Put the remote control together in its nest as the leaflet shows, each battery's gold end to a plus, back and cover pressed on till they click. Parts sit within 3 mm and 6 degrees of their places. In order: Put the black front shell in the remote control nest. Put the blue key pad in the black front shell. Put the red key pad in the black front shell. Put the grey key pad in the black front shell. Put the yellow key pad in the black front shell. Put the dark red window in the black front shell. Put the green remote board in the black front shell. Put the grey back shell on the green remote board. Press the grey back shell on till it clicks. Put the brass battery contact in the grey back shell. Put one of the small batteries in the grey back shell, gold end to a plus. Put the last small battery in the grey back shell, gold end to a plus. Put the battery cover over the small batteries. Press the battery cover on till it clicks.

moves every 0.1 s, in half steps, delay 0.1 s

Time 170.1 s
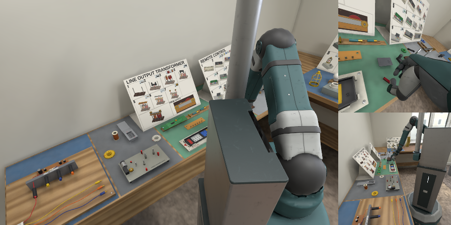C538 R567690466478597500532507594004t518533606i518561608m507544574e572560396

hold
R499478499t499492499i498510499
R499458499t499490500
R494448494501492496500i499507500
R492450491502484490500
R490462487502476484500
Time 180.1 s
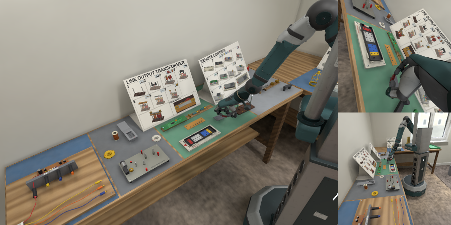C538 R562681469503600507407500538012t517528606i518564608m507544567e626551438

R441480543500502500500
R441486543
R456490532
R480494517
R496498504
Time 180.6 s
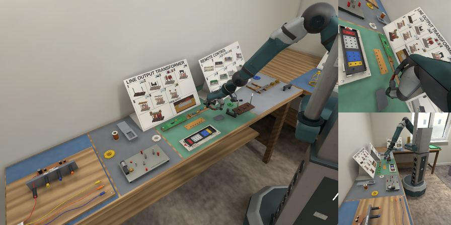C538 R549676478504600507408501539012t517528606i518564608m507544567e624555440

hold
hold
B498500499
B492500496
B483500492
B473500489
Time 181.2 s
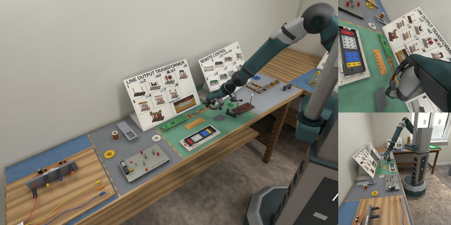C538 R549676478503600507408500540012t517528606i518564608m507544567e623555439

B464500486
B455501482
R500500500 B448501477
R501500501 B442501474
B437501472
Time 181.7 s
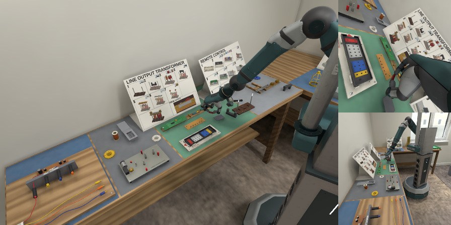C538 R544676469504600507411500545012t517528606i518564608m507544567e616555426

B432502469
B429502467
B427502467
R500500500500500500500 B427502467
B428502466
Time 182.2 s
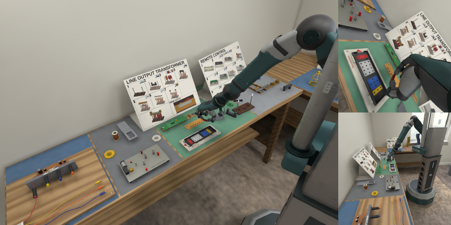C538 R534676453505600507416500555012t517528606i518564608m507544567e601555402

B429502467
B433502469
B437502471
B443502474
B449501478
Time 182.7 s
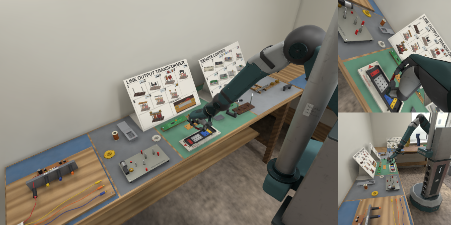C538 R522676439506600506423500564012t517528606i518564608m507544567e583555380

B457501482
R500500500 B466501485
B475501488
B484500493
hold
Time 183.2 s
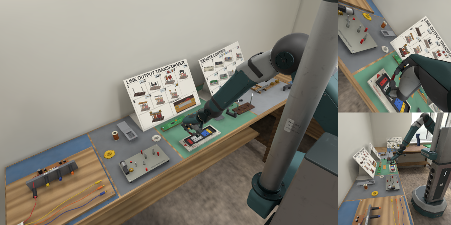C538 R514676431506600506428500569012t517528606i518564608m507544567e570555368

hold
hold
hold
hold
hold
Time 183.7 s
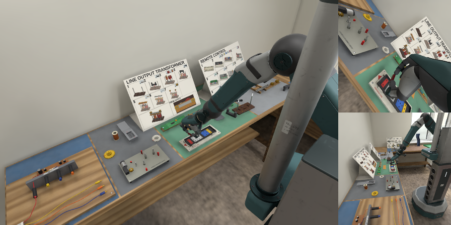C538 R514676430506600506428500569012t517528606i518564608m507544567e570555368

hold
R499502504494506500500 B500500500
R498504510486512500500
R498506513482518498500
R497508514480520500500
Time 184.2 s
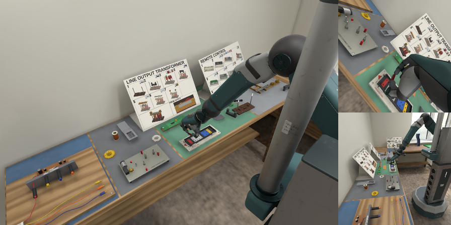C538 R514677431506600501431503572012t517528606i518564608m507544567e569556369

R494514514480520500500
R494522514482518498500
R494536508487514498500
R494546503492508500500
R494548497
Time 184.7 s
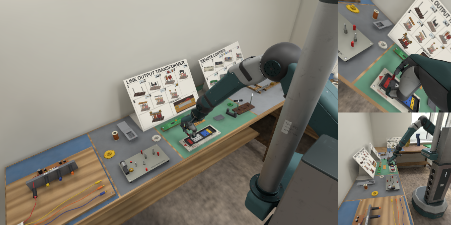C538 R512682434506599484444517581012t517528606i518564608m507544567e567562373

R496540496
R497524497500500500500
hold
hold
hold
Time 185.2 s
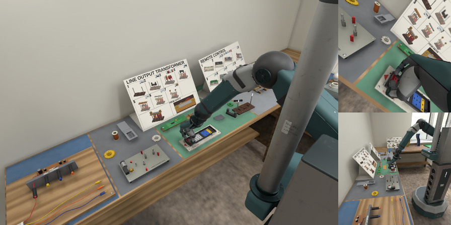C538 R511690433506598482445518582012t517528606i518564608m507544567e564568375

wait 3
R499502499501498501500
R497504497
R499506499
R500506500
R499504501
R499502501
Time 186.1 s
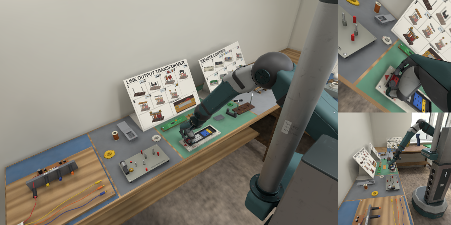C538 R511691433506598483444517581012t517528606i518564608m507544567e564568376

R499502501
R499502501
Rt500502499i500497499
R499500501t500502500i500498500
Rt500504501i500497501m499500508
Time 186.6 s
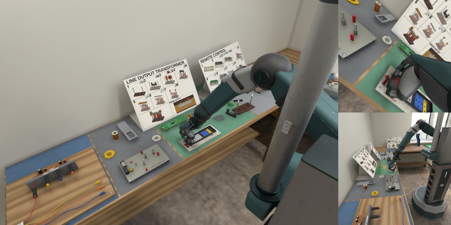C538 R510692433506598483444517581009t517529605i518561607m507544567e564569376

Rt500504501i500497501
Rt500504501i500496501
Rt501504500i501495500
Ri501495500
Rt500503500i500495500
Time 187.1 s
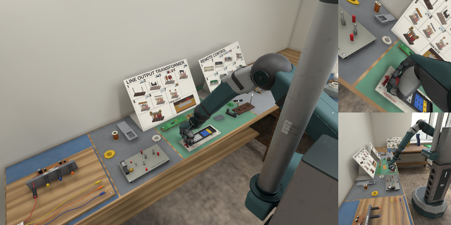C538 R510692434506598483444517581001t517534607i519556608m506544574e564569376

Rt500503500i500496500
Rt500503500
Rt500504500
R500500500503498503500t500504500
R501500499506498503500t500505499
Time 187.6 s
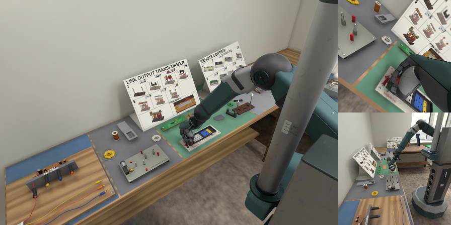C538 R510692434506598483444517581000t518539607i519552608m506544574e564569376

R501500499507500504500t500502498i501497498m500500499
R500500500506500506500t500502498i501496497m500500497
R501502499508500506500
R501502499510500507500m500500497
R503502497510500507500m500500497
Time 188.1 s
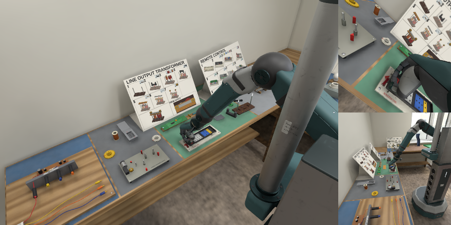C538 R510692434502599489443510582000t517540606i519551608m506544572e564568376

R503502497510500507500m500500497
R503502497510500507500m500500497
R501502499510500507500m500500497
hold
hold
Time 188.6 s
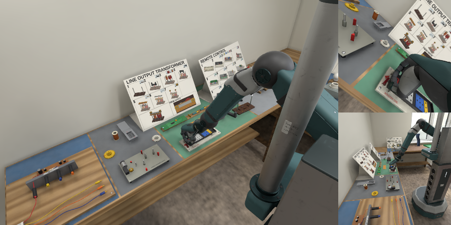C538 R511693434495600497443499582000t517540606i519551608m506544567e564568375

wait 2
Rt500501499i500499499m500500502
Rt500498500i499504500m500498504
Rt500497500i499506500m500498505
R499500499501500501500t500497500i499506500m500499504
hold
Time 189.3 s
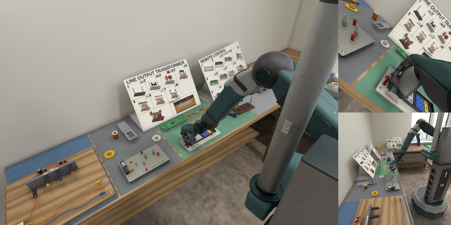C538 R511693434495600498443498582000t517538606i519556608m506542571e564568375

R501500499500500500500m500501502
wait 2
Rm500501501
R500498500
R500490500i500499500
R499478499
R499468499
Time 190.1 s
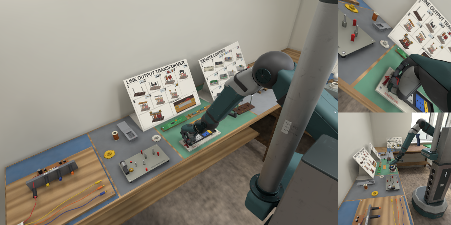C538 R510692434494600498443498582000t517536606i518558608m506543574e564567375

R499464501
R499474501
hold
hold
hold
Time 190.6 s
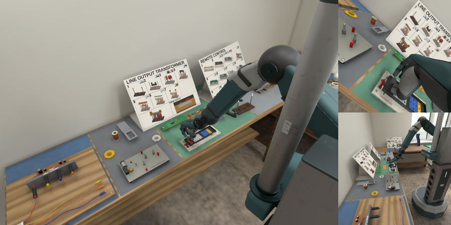C538 R510686434494600498443498582000t517536606i518558608m506544574e566563373

R503504492499502501500t500490501i499511500
R503508483496504501500t500489501
R503512480496504501500t500491501
R500516483496504501500t500496500
R499516490
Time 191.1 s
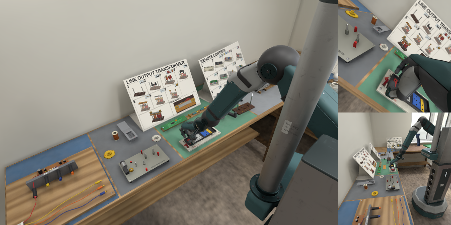C538 R511688430493600496444499583015t517526607i517568608m506544574e566563373

R497516494
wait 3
R500500500
R500500500500500500500
hold
hold
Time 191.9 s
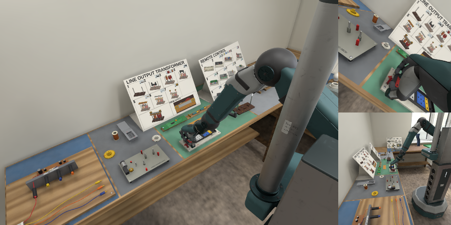C538 R510690429493600495445500583016t517525607i517569608m506544574e565565373

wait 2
R499508499
R497516497499502501500
R497520497
R499518499
R500514500
R500512500
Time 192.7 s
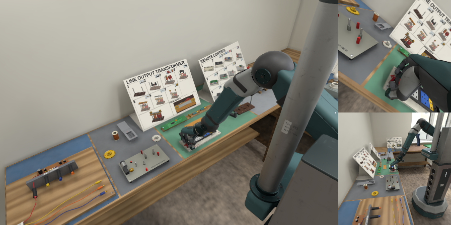C538 R509694429492600495446500584016t517525607i517569608m506544574e563567374

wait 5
R503502500i499501501
R503504500
hold
hold
Rt500505499i500495500
hold
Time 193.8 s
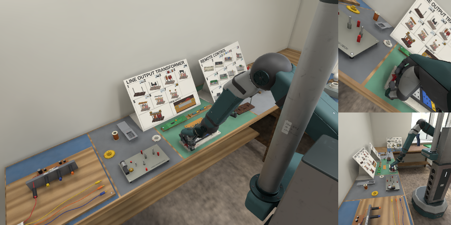C538 R509695429492600495445500584016t517525607i517569608m506544574e563568375

Rt500504500i500495500
Rt500499500i500500501
Rt500500499i500498499m500500499
Rt500501499m500500497
Rt500502499i500497499
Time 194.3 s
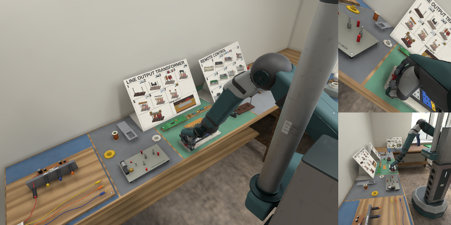C538 R509695429492600495445500584012t517528606i518565608m506544574e563568375

Rm500500497
Rm500500497
Rm500500497
Rm500500497
R500500500
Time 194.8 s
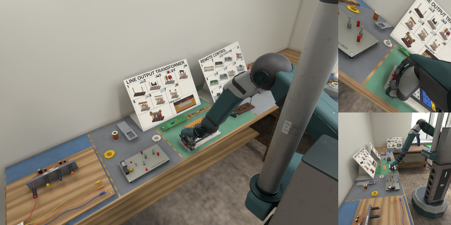C538 R509695429492600495445500584012t517528606i518565607m506544568e563568375

R500496500
R496492499500500500500
R492490497500498500500t500501499
R490492496501494499500
R489496497501492496500m500500501
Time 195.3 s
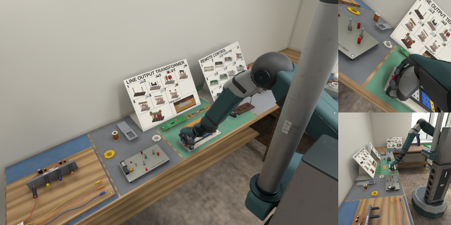C538 R508694429492600495445500583011t517528606i517565608m506544567e563568374

R489498497503490494500
R489500497504490496500
R489500494504488496500
R489500494504486493500
R487500496504486493500
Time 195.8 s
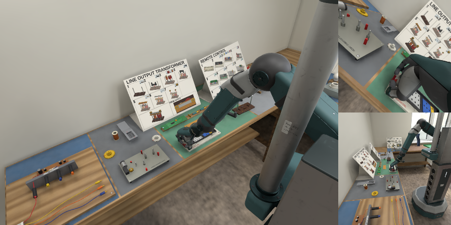C538 R506694428497600498437500578012t517528606i517565608m506544568e562568373

R487498496503488494500
R487498496504490496500
R489498497504490496500
R489504497503490497500
R489512497503494497500
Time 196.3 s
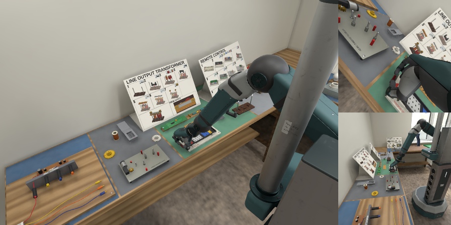C538 R503693427502600501429501571012t517528606i517565608m506544568e560569372

R490516498501496499500
R493516498
R496512499
R497508497
R499506499500500500500
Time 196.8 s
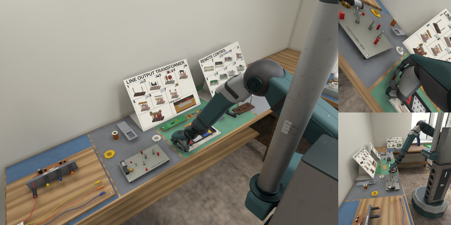C538 R501697427503600502427501569012t517528606i517565608m506544568e558572373

hold
R500502500
R501502499
hold
hold
hold
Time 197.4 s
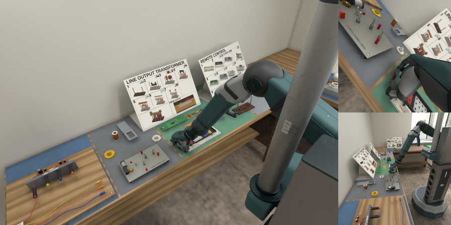C538 R501698427503600502427501569012t517528606i517565607m506544568e558572373

hold
Ri500499500
Rt500500501i500499500
Rt500498500i500502500
R500502500t500495501i500504500
Rt500496500
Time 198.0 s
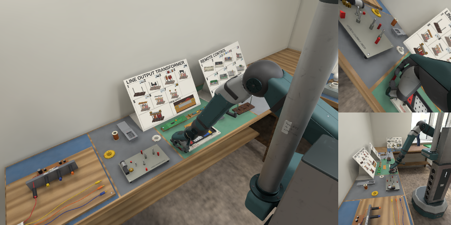C538 R501698427503600502427501569013t517527607i517566608m506544568e558572373

Rt500498500m500500503
Rm500500505
Rm500500505
hold
hold
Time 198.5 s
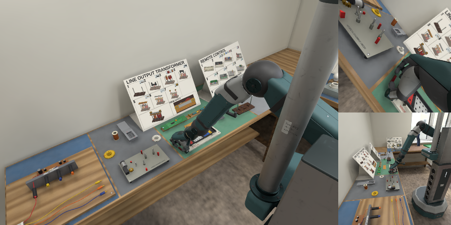C538 R501698427503600502427501569018t517524607i517569608m506544573e558573373

Rm500500501
hold
R500498500
R501494499
R503492500499504501500
R501494501497506503500
R501496501497508503500
R501498501497508506500
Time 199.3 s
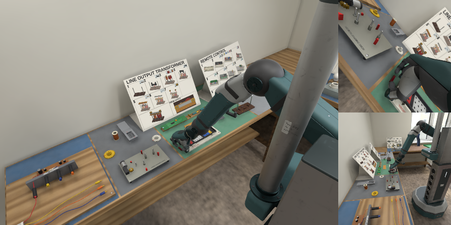C538 R501697427502600501429501570018t517524607i517569608m506544574e558572373

R501498501497508506500
R501498501497510506500
R501498501496510504500
R503498500496508504500
R503496500497506503500
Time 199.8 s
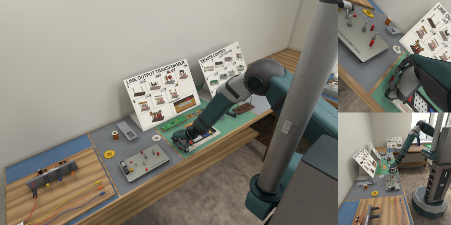C538 R501696427498600498434500576018t517524607i517569608m506544574e559571373

R503496500499504504500
R501498501500504503500
hold
hold
hold
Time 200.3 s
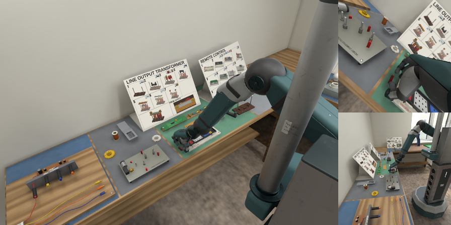C538 R501696427495600497438500578018t517524607i517569608m506544574e559571373

hold
hold
R499504499499502501500
R499508499
R499510499499502501500
R500510497499502501500
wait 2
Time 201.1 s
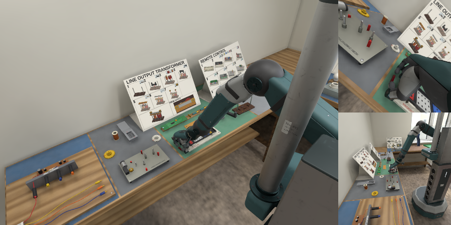C538 R501698427494600496439500579018t517524607i517569608m506544574e559572374

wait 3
R501500501
hold
R501500501
hold
hold
R500500500t500505500i500495500
hold
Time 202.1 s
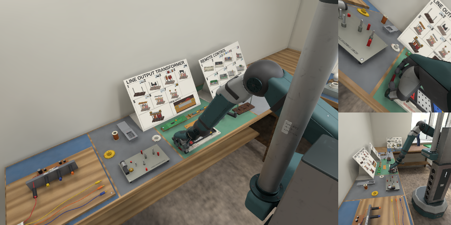C538 R501698427494600496439500579018t517524607i517569608m506544574e559573374

Ri500495500
Rt500502500i500495500
Rt500499499i500499499
Rt500500498i500498498m500500497
hold
Rt500503499i500497499m500500497
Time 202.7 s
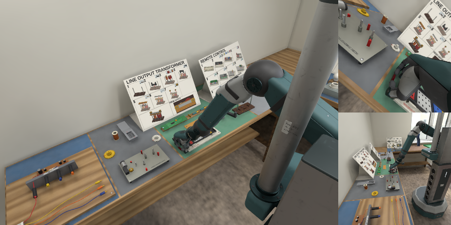C538 R501698427494600496439500579012t517527606i518564607m506544572e559573374

Ri500497500m500500497
Rm500500497
Rm500500497
R500498500m500500497
R501490501499500499500
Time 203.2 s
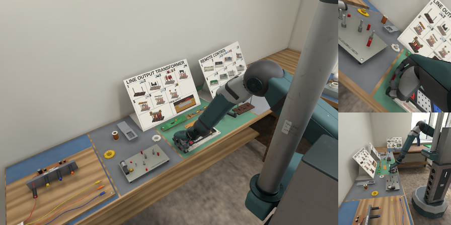C538 R501698427494600496439500579011t517528606i518564608m506544568e559573374

R503482503497500497500
R506476506496500496500
R511472509494502494500
R520472514493502493500
R527480519492504491500
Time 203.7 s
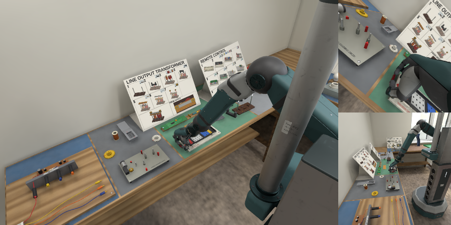C538 R503694428497600493440504580011t517528606i517565608m506544566e560569373

R532488522493506493500
R534494520493506493500
R531496520494504494500
R524498516494504494500
R515500510494504494500
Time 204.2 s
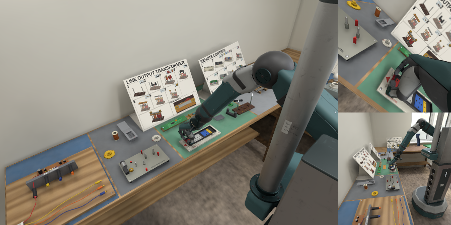C538 R510690433503599487444512582011t517528606i517565608m506544566e564567375

R503500503493502496500
R494502497494502497500
R493502493
R496500496499500499500
hold
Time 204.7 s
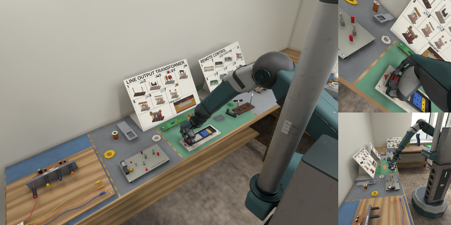C538 R511691433506598482446518582011t517528606i517565608m506544566e564568376

R500500500t500501500i501496498
hold
hold
hold
hold
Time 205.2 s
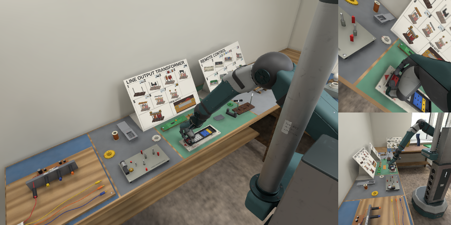C538 R511691433506598482446519582011t518528607i518564608m506544566e564568376

R497500503501498499500
R494500503501496499500
R496502501501496499500
R497502500
hold
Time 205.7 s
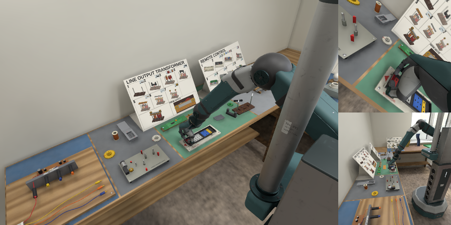C538 R510691434507598482444519581011t518528607i518564608m506544566e564569376

hold
hold
hold
hold
R500500500
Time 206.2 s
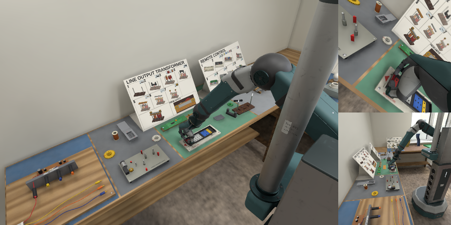C538 R510691434507598482444519581011t518528607i518564608m506544566e564569376

R500502500500498500500
hold
R500502500
R500502500500500500500
R499502501
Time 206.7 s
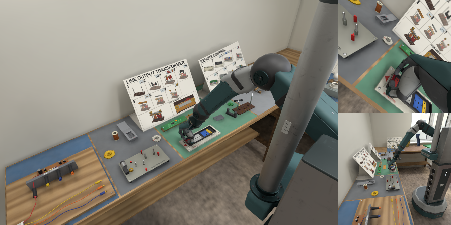C538 R510692434508598483443519580011t518528607i518564608m506544566e564569376

hold
R499502501501500501500
hold
hold
hold
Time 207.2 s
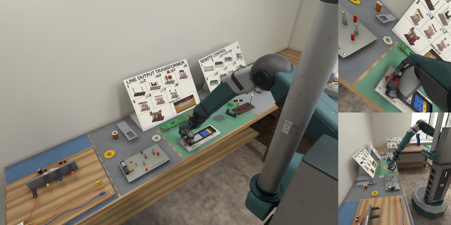C538 R510692434507598483443518580012t518527608i518563607m506544566e563570376

hold
hold
R499502501503500503500
R500502500508500506500
R500502500510500507500
R500502500508500506500
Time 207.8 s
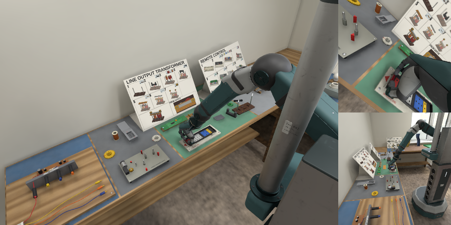C538 R510692434505599486443515581012t518527608i518563607m506544566e564569376

R500502500507500504500
R500502500506500506500
hold
R500500500501500501500t500503498i500498500
hold
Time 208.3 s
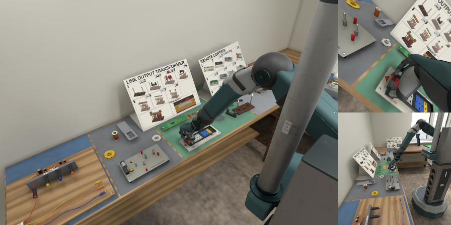C538 R510692434501600491442508581012t518527608i518563607m506544566e564568375

hold
hold
R500500500504498501500
R500502500507498504500
R500502500508498506500
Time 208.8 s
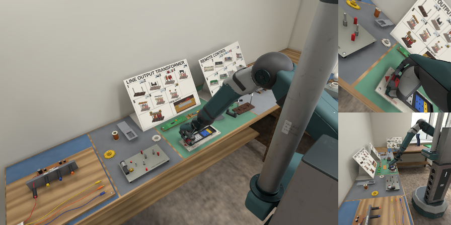C538 R510692434500600493442506581011t518527608i518563608m506544566e564568375

R500502500507500504500
hold
R500500500501500501500
hold
hold
